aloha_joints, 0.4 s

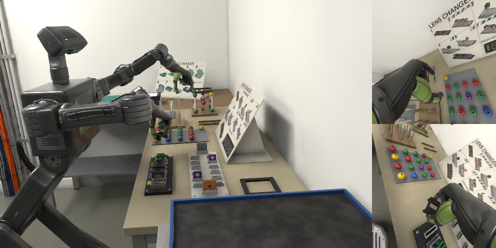R joints 94 4 -93 110 -120 68 -114, 357 160 98, 0 1 -100, 67 74 0, 24, tips 15 19 124, 15 72 125, 6 43 65, -10 41 57, -21 41 52. L joints 103 81 -75 111 72 -92 50, 441 431 238, 0 -1 -100, -91 -41 0, 37, tips 15 -11 124, 15 -82 125, 7 -44 74, -10 -40 66, -22 -39 59. Torso joints 380. Base. Camera 621 -1191 558, -11 95 -29, 99 9 -6
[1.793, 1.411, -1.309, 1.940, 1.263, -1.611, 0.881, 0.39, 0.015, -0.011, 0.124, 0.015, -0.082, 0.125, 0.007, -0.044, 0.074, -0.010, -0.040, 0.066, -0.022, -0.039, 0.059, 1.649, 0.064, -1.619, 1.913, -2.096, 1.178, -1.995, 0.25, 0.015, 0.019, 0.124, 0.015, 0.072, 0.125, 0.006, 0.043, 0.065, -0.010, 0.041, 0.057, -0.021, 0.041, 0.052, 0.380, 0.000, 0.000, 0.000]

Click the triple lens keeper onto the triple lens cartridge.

[1.793, 1.411, -1.309, 1.939, 1.263, -1.610, 0.880, 0.39, 0.015, -0.011, 0.124, 0.015, -0.082, 0.125, 0.007, -0.044, 0.074, -0.010, -0.040, 0.066, -0.021, -0.039, 0.059, 1.670, 0.133, -1.624, 2.037, -2.147, 1.360, -1.699, 0.09, 0.017, 0.041, 0.119, 0.018, 0.051, 0.120, 0.006, 0.044, 0.063, -0.010, 0.042, 0.056, -0.021, 0.041, 0.052, 0.380, 0.000, 0.000, 0.000]
